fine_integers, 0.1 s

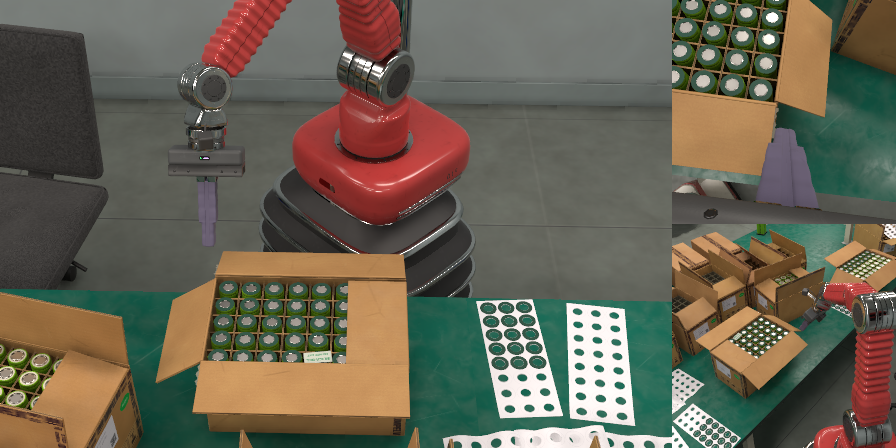R 152 -552 972, 32 -31 -90, -71 -70 -1, 0. Camera 1267 -1289 2176, -54 51 -66, 69 73 0
15178,-55221,97235,26787,-11220,6301,0

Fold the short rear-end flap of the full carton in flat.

12311,-57628,95720,26734,-11192,6251,0
